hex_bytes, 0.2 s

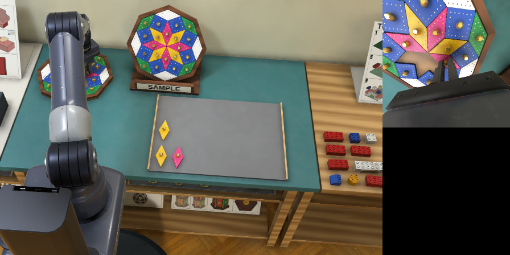R -347 1262 1236, 0 100 0, 75 0 67, 11. Base. Camera 1296, 3 79 61, 100 -4 0

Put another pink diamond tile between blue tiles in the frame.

7FE8067FE800800800CCC800800800
